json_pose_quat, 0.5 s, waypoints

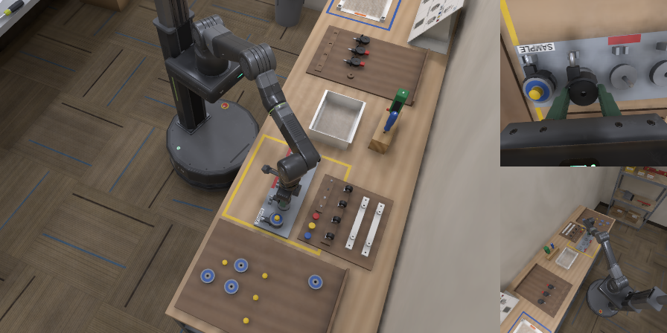R 719 -325 855, 0 0 -100, -27 96 0, 43. Base. Camera 1027 -906 2189, -32 39 -86, 77 64 0
{"arm": {"position": [0.719, -0.325, 0.855], "rotation": [0.001, 0.138, -0.990, -0.001], "gripper": 0.043}, "base": [0.000, 0.000, 0.000]}

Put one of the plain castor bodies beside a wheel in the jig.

{"arm": {"position": [0.719, -0.324, 0.849], "rotation": [0.001, 0.138, -0.990, 0.001], "gripper": 0.030}}
